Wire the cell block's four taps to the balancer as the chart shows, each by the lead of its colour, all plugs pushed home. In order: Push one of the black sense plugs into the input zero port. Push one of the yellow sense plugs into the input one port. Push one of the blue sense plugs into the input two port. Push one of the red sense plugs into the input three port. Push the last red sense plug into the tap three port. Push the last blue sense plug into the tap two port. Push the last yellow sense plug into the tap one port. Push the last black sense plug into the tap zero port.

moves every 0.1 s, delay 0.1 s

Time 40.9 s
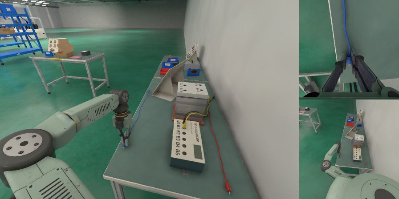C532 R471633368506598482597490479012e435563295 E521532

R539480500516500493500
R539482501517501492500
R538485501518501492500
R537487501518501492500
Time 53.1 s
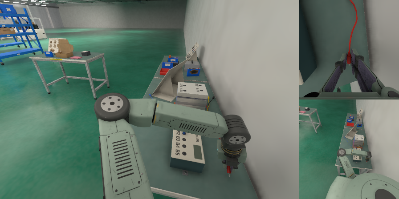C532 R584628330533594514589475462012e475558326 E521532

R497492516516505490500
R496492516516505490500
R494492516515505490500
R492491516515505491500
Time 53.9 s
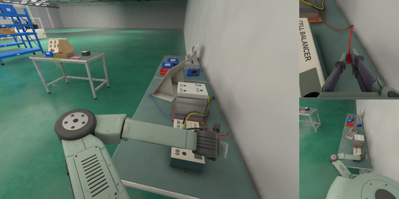C532 R578620344560567544574474437012e453565315 E521532

R480486516516508492500e466514469
R478485515515508493500e467512467
R473484515515510493500e467507461
R469483516514511493500e471496458
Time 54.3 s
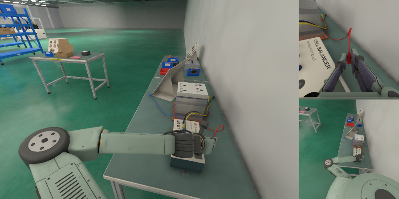C532 R569614350572549549563483424012e439570303 E521532

R464482515514511492500e475483455
R461484513513511493500
R455489512513512493500
R455496510511511494500
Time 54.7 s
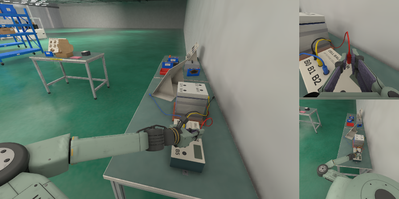C532 R554607356584532544548494413012e429563285 E521532

R466508506507508496500e497491486
R482516502503505498500e496507497
R493513501
hold
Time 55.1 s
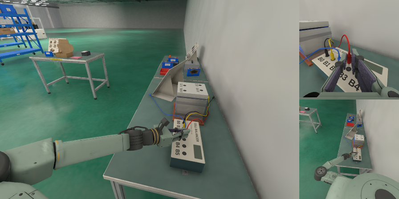C532 R541610358590523538539500408012e427559278 E521532

hold
hold
hold
hold
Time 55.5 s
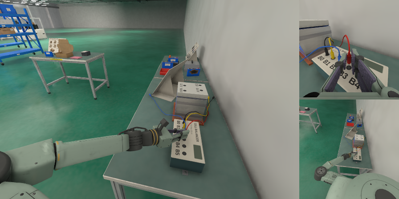C532 R541611358590523538539500408012e427559278 E521532

hold
hold
R500504500501500499500
R500507500501500498500
R500510501
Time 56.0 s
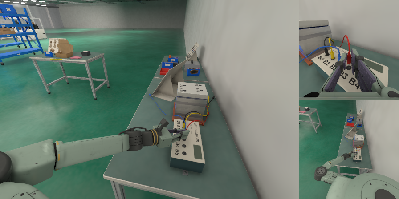C532 R541611358590523538539500408012e426561278 E521532

R500511501
R500513500e501505505
R500514500e501504505
R500512500
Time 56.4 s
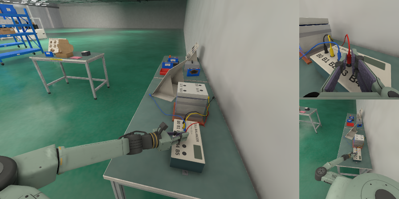C532 R541616359590521538539500408012e426565279 E521532

R500512500
hold
hold
hold
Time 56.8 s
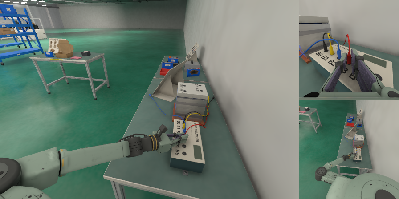C532 R541618359590519538539500408012e425568280 E521532

R501503501
R501499501
R501498501
hold
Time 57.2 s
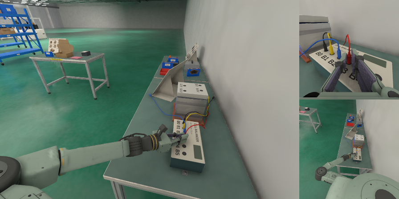C532 R541617359590521538539499408012e426566280 E521532

hold
R500499500501500500514
hold
hold
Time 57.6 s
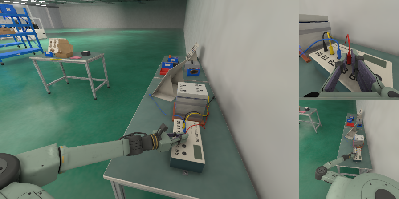C532 R541617358590522538539500408012e426565280 E521532

hold
hold
hold
R494498500
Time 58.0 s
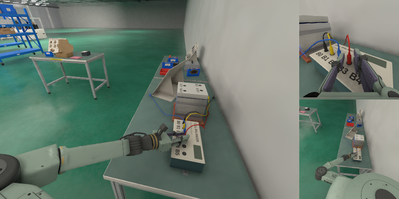C532 R541617359590521538539500408026e426565280 E521532

R482494501502499500500
R475491511506498502500
R475490528511495503500
R482488540515493504500
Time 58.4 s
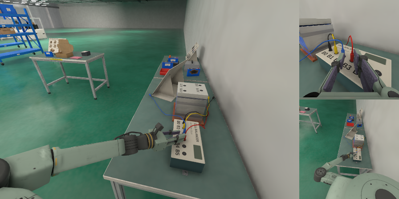C532 R535615360589521540540504409026e425562276 E521532

R490485540517492505500
R496481536517491506500
R499479532517490506500
R500476529516490507500
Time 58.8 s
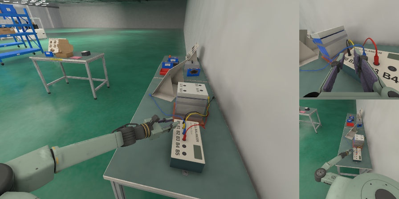C532 R530609376583516553548527417026e424570277 E521532

R500475526515489507500
R500473525515489507500
R499473523515488508500e504546508
R498473521514488508500e508548511
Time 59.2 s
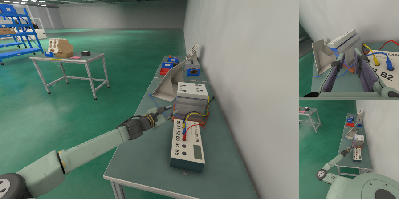C532 R530598388573511568555550433026e424584280 E521532

R498473519512487509500e513549515
R497473519511486509500e515539518
R496473518510486510500e515524520
R495474518508486511500e514507522
